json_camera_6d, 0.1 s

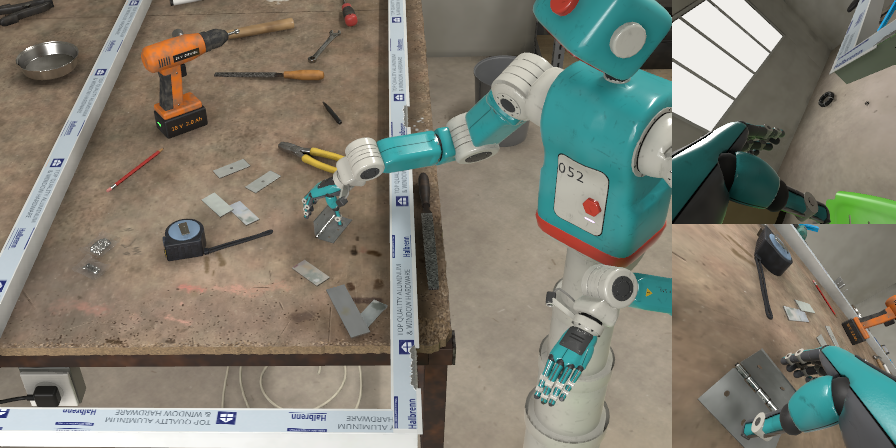R -24 -12 1717, 1 82 58, -90 -24 35, 57, tips 10 -3 83, 13 64 83, 3 64 83, -8 65 80, -18 64 70. L 306 229 1300, -21 89 41, 57 -23 79, 63, tips 10 8 81, 14 -69 82, 3 -70 83, -8 -70 80, -19 -69 68. Camera 1970, -4 -78 -63
{"right": {"position": [-0.024, -0.012, 1.717], "rotation": [-0.428, 0.523, -0.737, -0.904, -0.242, 0.353], "gripper": 0.057, "thumb": [0.010, -0.003, 0.083], "index": [0.013, 0.064, 0.083], "middle": [0.003, 0.064, 0.083], "ring": [-0.008, 0.065, 0.080], "little": [-0.018, 0.064, 0.070]}, "left": {"position": [0.306, 0.229, 1.300], "rotation": [-0.795, -0.396, 0.459, 0.570, -0.233, 0.788], "gripper": 0.063, "thumb": [0.010, 0.008, 0.081], "index": [0.014, -0.069, 0.082], "middle": [0.003, -0.070, 0.083], "ring": [-0.008, -0.070, 0.080], "little": [-0.019, -0.069, 0.068]}}

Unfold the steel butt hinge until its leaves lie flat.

{"right": {"position": [-0.023, -0.012, 1.717], "rotation": [-0.467, 0.513, -0.720, -0.884, -0.266, 0.384], "gripper": 0.037, "thumb": [0.010, 0.007, 0.082], "index": [0.013, 0.054, 0.083], "middle": [0.003, 0.052, 0.083], "ring": [-0.008, 0.054, 0.080], "little": [-0.018, 0.052, 0.072]}, "left": {"position": [0.307, 0.229, 1.300], "rotation": [-0.795, -0.396, 0.458, 0.570, -0.234, 0.787], "gripper": 0.063, "thumb": [0.010, 0.008, 0.081], "index": [0.014, -0.069, 0.082], "middle": [0.003, -0.070, 0.083], "ring": [-0.008, -0.070, 0.080], "little": [-0.019, -0.069, 0.068]}}
